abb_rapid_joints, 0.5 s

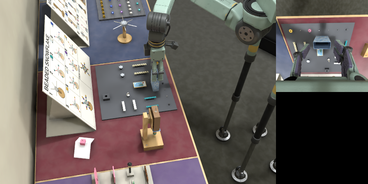R joints 54 100 -77 118 -75 97 -113, 638 46 99, 0 0 -100, 2 100 0, 74. Torso joints 616. Base. Camera 878 1019 1110, -11 -65 -75, -98 17 0
MoveAbsJ [54.1,99.7,-77.1,117.9,-75.1,96.5,-112.8], vmax, fine, tool0;
g_MoveTo 74.1;
Set_torso [615.7];
Set_base [0.0,0.0,0.0];

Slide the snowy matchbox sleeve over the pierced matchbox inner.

MoveAbsJ [54.3,98.9,-78.4,118.6,-76.5,95.7,-112.7], vmax, fine, tool0;
Set_base [-0.1,0.2,0.0];
